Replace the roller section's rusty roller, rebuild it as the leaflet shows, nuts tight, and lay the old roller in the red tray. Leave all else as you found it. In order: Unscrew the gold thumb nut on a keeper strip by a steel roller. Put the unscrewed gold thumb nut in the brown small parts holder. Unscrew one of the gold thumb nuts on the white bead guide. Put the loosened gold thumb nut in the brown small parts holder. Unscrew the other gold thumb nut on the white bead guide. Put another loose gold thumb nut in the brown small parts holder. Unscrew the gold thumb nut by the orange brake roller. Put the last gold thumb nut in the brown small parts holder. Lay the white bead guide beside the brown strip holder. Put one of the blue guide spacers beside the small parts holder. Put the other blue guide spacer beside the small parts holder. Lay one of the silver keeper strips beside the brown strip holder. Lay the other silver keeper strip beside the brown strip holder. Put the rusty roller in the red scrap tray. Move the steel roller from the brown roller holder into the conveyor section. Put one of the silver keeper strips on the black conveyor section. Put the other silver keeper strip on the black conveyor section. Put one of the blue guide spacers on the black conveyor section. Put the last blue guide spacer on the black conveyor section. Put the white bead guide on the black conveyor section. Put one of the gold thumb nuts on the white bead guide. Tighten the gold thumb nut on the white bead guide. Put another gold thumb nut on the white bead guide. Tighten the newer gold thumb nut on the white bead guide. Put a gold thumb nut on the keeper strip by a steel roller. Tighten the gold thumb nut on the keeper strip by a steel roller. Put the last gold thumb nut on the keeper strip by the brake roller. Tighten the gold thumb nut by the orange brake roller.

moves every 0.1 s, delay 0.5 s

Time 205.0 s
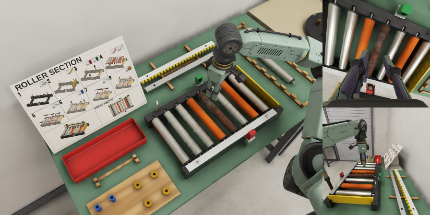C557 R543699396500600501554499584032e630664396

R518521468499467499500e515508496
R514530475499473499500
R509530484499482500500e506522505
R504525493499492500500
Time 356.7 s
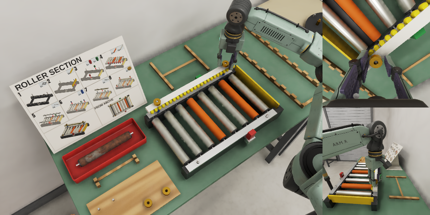C557 R558707439500600500400500506036e634669396

hold
hold
R500499500500501500480
hold
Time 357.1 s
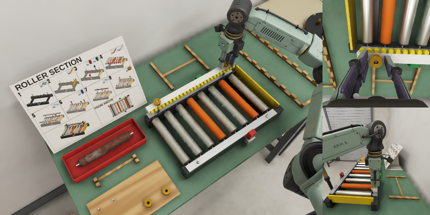C557 R558707439500600500423500436036e634673397

R500500500
hold
hold
hold
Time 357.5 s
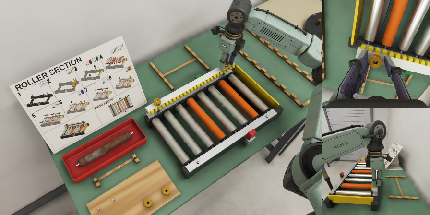C557 R558707439500600500435500424036e634673397

hold
hold
R500500499500511500500
R500500499500524500500
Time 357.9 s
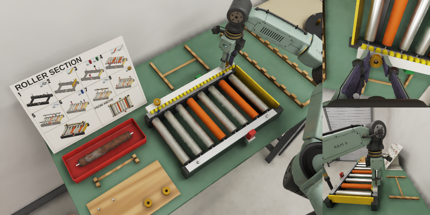C557 R558707439500600500434500425026e634673397

R500500499500537500500e501493498
R500500499500546500500
R500500499500549500500e501489496
R500500499500550500500
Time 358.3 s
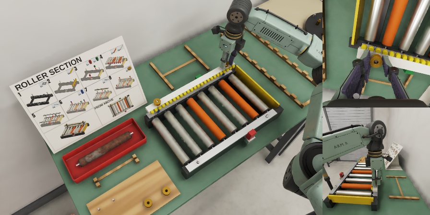C557 R558707439500600500434500425026e634673397

R500500499500550500500e501489496
R500500499500552500500
R500500499500551500500e500487495
R500500499500549500500
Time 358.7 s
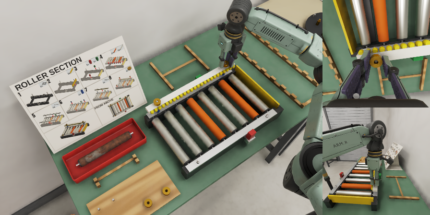C557 R558707439500600500406500467026e634671396

R500500499500550500500e500487495
R500500499500550500500
R500500499500550500500
R500500499500550500500e501499499
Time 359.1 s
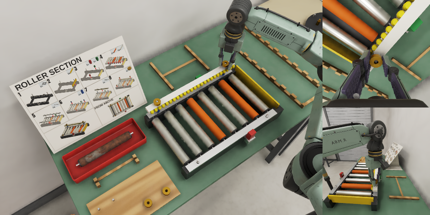C557 R558707439500600500409500542026e634666395

R500500498500551500500
R500500498500550500500e501503500
R500500498500550500500
R500500498500551500500
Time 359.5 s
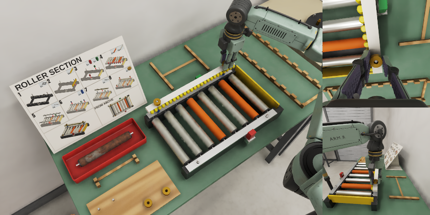C557 R558707439500600500464500593026e634661393

R500500498500550500500e501502501
R500500498500550500500
R499500498500550500500e501501500
R499500498500551500500
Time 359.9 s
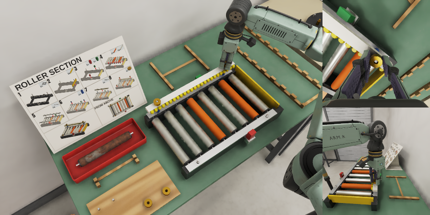C557 R558707440500600500537500593026e634660393

R499500499500550500500
R499500499500549500500e500500500
R499500499500550500500e501504501
R499500499500551500500
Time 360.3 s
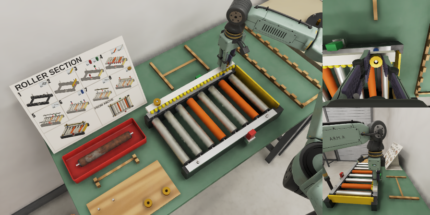C557 R558707440500600500591500542026e634660392

R499500499500550500500e500502501
R499500499500550500500
R499500499500550500500
R499500499500548500500
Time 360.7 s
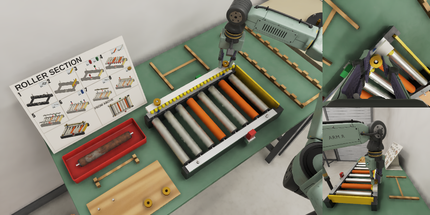C557 R558707439500600500594500467026e634660392

R499500499500542500500
R499500499500531500500e501502501
R499500499500517500500
hold
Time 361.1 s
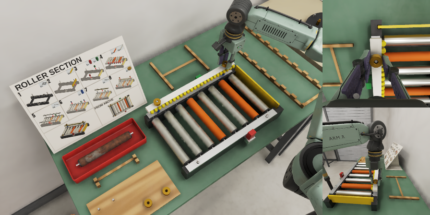C557 R558707439500600500545500410026e634660392

hold
R499500499500500500514
R499500499500500500510
hold
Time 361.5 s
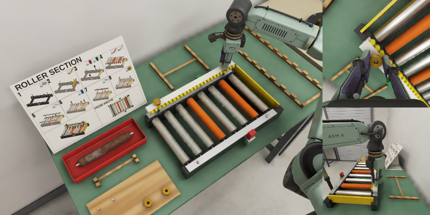C557 R558707439500600500486500401026e634658391

hold
R501500501500497500500
R500500501500487500500
R500500500500475500500
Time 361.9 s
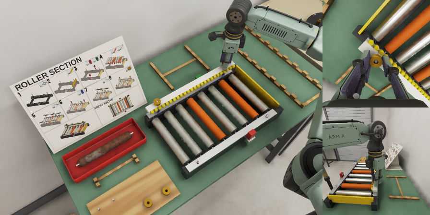C557 R558707439500600500480500402027e634658392

R500500499500462500500
R500500500500451500500e501513505
R500501500500447500500
R500500500500446500500e500513504
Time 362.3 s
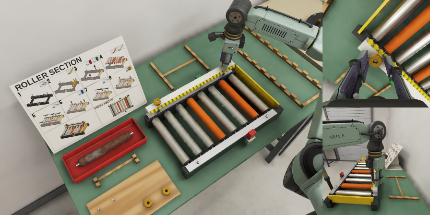C557 R558707439500600500482500402036e634658392

R500500500500446500500
R500500500500447500500e499511504
R500501500500446499500
R500500500500447499500e499501501
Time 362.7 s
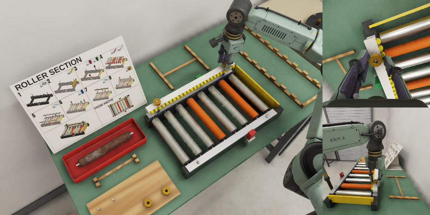C557 R558707439500600500536500407036e634663394

R500500500500447500500e501494498
R501500500500446500500
R500501500500447500500e500500500
R500500500500447500500e500494498
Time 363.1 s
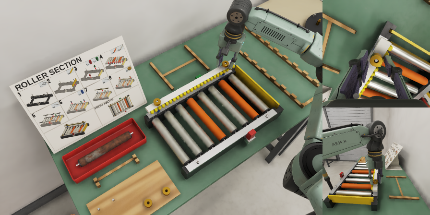C557 R558707439500600500593500463036e634669396

R500499500500446500500e500499500
R500500500500446500500e499504502
R500501500500447500500e500497499
R500500500500446500500e500498499
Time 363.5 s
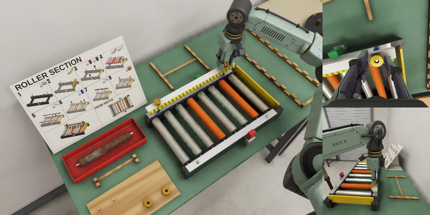C557 R558707439500600500591500542036e634670396

R500499500500446500500
R500500500500447500500e500499500
R500501500500446500500e501495498
R500500500501446500500
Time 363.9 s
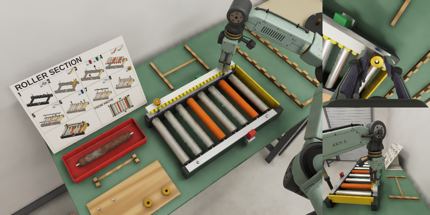C557 R558707439500600500532500595036e634670396

R500500500500447500500e500501500
R500500500500446499500e500493498
R500499500500447500500e500500500
R500500500500447500500e500504501
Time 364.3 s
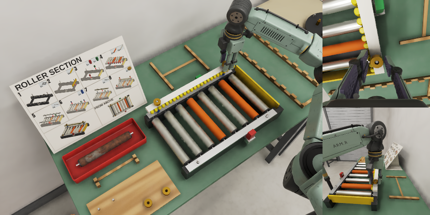C557 R558708439500600500453500588036e634670396

R500501501500447500500e501497499
R500500500500448500500e500498499
R500499499500457500500
R500500500500468500500
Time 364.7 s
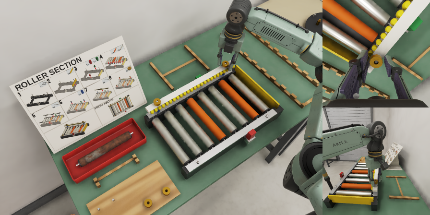C557 R558707439500600500403500525036e634669396

R500500501500482500500e500502501
R500500500
hold
R500500500500500500480
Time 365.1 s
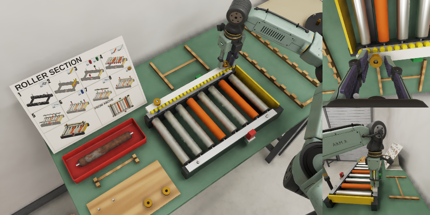C557 R558707439500600500415500448036e634669396

hold
hold
hold
hold
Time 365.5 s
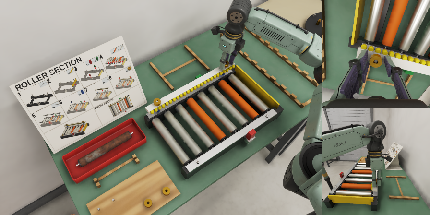C557 R558707439500600500434500424036e634671396

hold
hold
hold
R500500500500512500500
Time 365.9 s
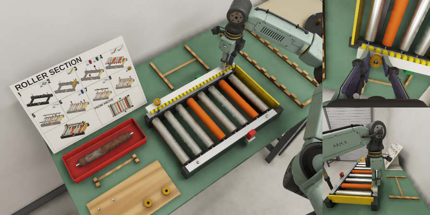C557 R558707439500600500435500424026e634671396

R500500500500525500500
R500500500500537500500e501491497
R500500500500545500500
R500500500500549500500e501489496
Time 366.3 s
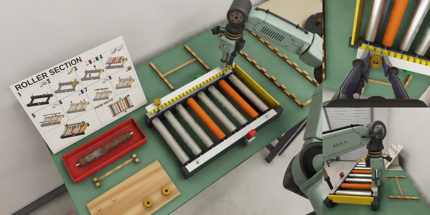C557 R558707439500600500434500425026e634671396

R500500500500550500500
R500500499500549500500e501488495
R500500499500549500500
R500500499500550500500e500486494
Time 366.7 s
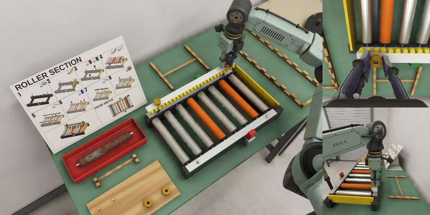C557 R558707439500600500413500451026e634669396

R501500499500550500500
R501500499500551500500e501498498
R500500499500550500500
R500500499500549500500
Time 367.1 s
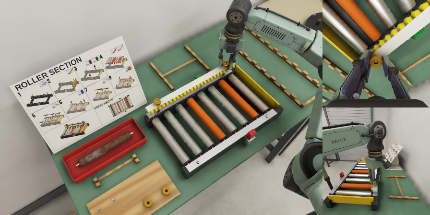C557 R558707439500600500403500524026e634664394

R500500499500550500500e501502501
R500500499500551500500
R500500498500549500500e501501500
R500500498500549500500
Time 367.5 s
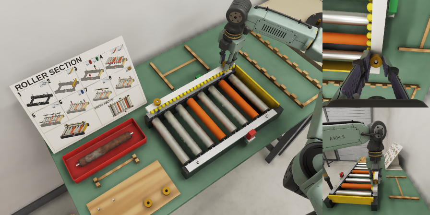C557 R558707439500600500447500585026e634661393

R500500498500551500500
R500500498500551500500e501500500
R500500498500550500500e501504501
R499500498500549500500
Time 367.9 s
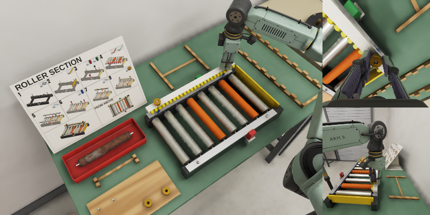C557 R558708440500600500520500598026e634660393

R499500498500549500500e500502501
R499500498500549500500
R499500499500550500500
R499501499500550500500e500503501
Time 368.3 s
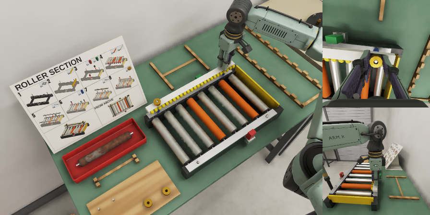C557 R558708440500600500582500557026e634660392

R499501499500549500500
R499501499500549500500e500501501
R499501499500551500500e500502501
R499501499500550500500
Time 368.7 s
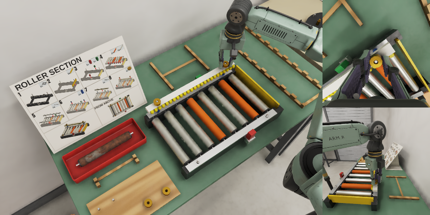C557 R559708440500600500599500485026e634660392

R499501499500548500500
R499501499500540500500e499489495
R499500500500530500500
R499500500500517500500
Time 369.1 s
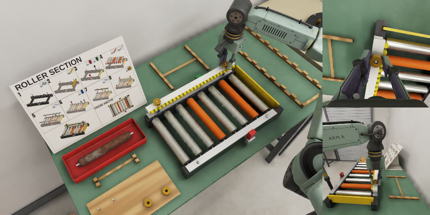C557 R559708439500600500561500421026e634660392

hold
hold
R499500500500500500514
R499500500500500500510
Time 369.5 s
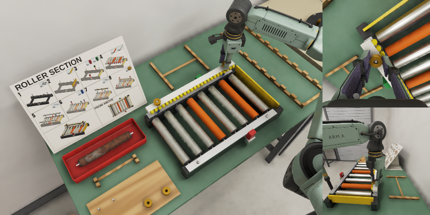C557 R558708439501600500496500400026e634657391

hold
hold
R501500500500497500500
R501500500500487500500
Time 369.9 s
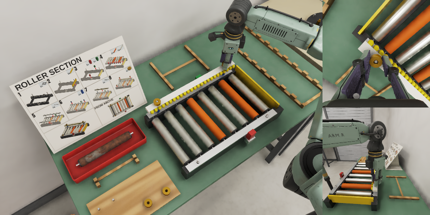C557 R558708439501600500480500402026e634656391

R500501500500475500500e502506502
R500501500500461500500
R500500500500451500500e502512505
R500500500500447500500
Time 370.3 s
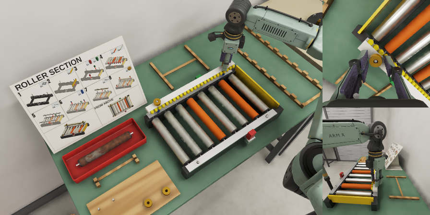C557 R558708439501600500480500402036e633656391

R500500500500446500500e500513505
R500500500500446500500
R500500500500446500500e499512505
R500500500500446499500
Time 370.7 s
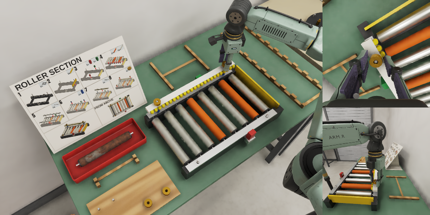C557 R558708439500600500517500401036e634659392

R500500500500446499500e499511505
R500501500500446500500
R500500500500446500500e500501501
R500500500500446499500e500494498
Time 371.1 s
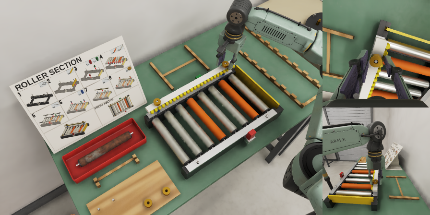C557 R558708439500600500583500444036e635665394

R500500500500447499500
R500501500500446500500e499504501
R500500500500446500500e501495498
R500499500500446500500e500497499
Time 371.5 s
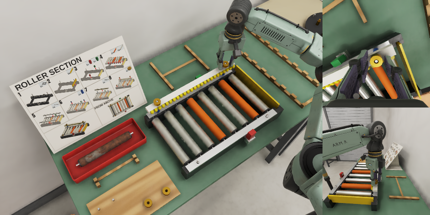C557 R558708439500600500598500522036e634671396

R500500500500447500500e499501501
R500501500500446500500e500497499
R500500500500446500500e500498500
R500499500500446500500
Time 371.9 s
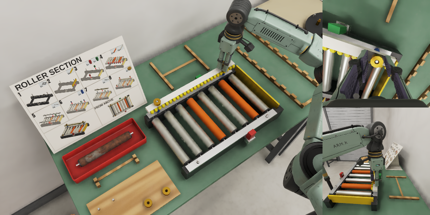C557 R558708439500600500550500586036e634670396

R500500500500446500500e500498499
R500501500500447499500e500494497
R500499499500446500500
R500500500500446500500e500501501
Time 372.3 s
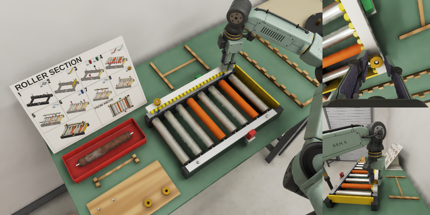C557 R558708439500600500472500596036e634669396

R501501501500446500500e501494498
R500499500500446500500e500499500
R500500500500449500500
R500501500500457500500e499508503
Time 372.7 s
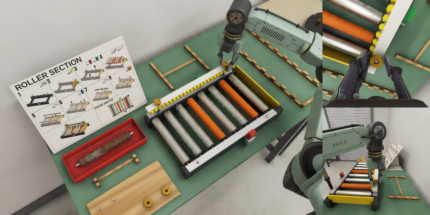C557 R558708439501600500411500545036e634669396

R500500500500468500500
R499499500500482500500
hold
hold
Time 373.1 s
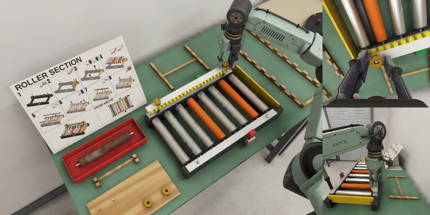C557 R558708439500600500406500465036e634670396

R501500499500500500480
hold
R500500500
hold
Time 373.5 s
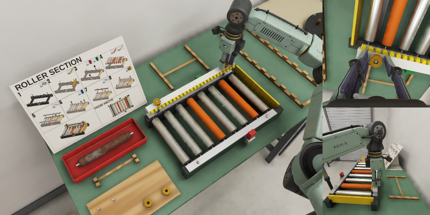C557 R558708439500600500434500425036e634673397

hold
hold
hold
hold
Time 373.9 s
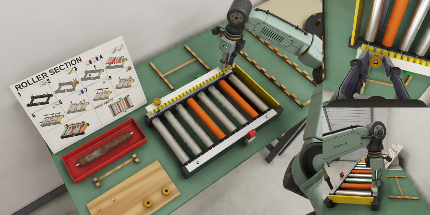C557 R558708439500600500435500424029e634673397

R499500500500512500500
R499500500500525500500e500494498
R499500500500537500500
R499500500500546500500e501490497
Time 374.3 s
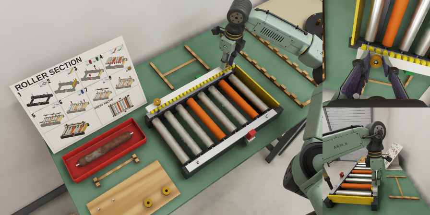C557 R559708439500600500434500424026e634673397

R500500500500549500500
R500500500500549500500e501488496
R500500500500550500500
R500500500500550500500e500488495
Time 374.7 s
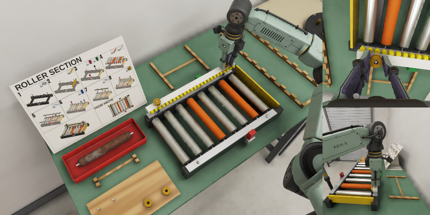C557 R558708439500600500422500438026e634672397

R500500500500550500500
R500500500500550500500e500487494
R500500500500549500500
R501500499500550500500
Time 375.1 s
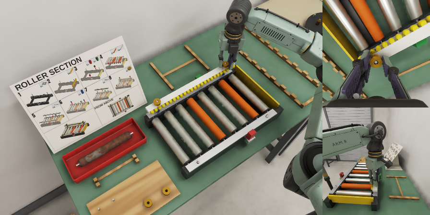C557 R558708439500600500400500505026e634667395

R501500499500551500500e501500499
R501500499500550500500
R501500499500550500500e501503501
R501500498500549500500
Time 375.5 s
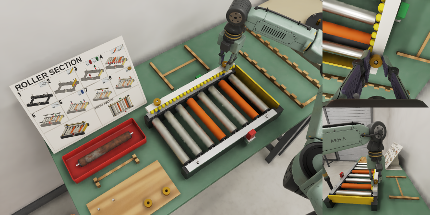C557 R558708439500600500431500573026e634662393

R500500498500549500500
R500500498500550499500e500501501
R500500498500550499500
R500500498500550500500
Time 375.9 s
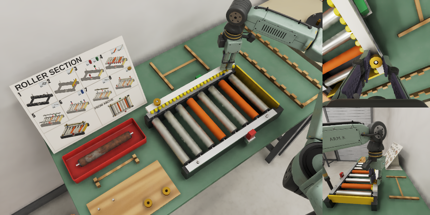C557 R558708440500600500501500600026e634660392

R500500498500550500500e500502500
R500500498500550500500
R499500498499549500500e500501501
R499500498499549500500e500502501
